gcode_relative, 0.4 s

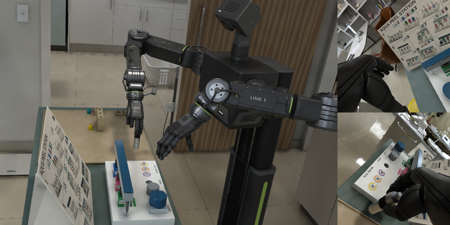R 403 -68 146, -1 -1 -100, 26 97 -1, 15, tips 12 25 104, 20 53 106, 6 51 105, -8 36 47, -18 35 43. L 454 344 290, 0 0 -100, -100 0 0, 81, tips 13 10 103, 18 -89 104, 3 -90 105, -11 -90 102, -24 -88 86. Base. Camera 941 1240 836, -41 -82 -39, -91 41 11

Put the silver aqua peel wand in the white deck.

T1 G91 G1 X7.0 Y94.9 Z-1.9 A0.1 B0.0 C1.4 S0.5
T2 G91 G1 X-0.1 Y0.4 Z-0.1
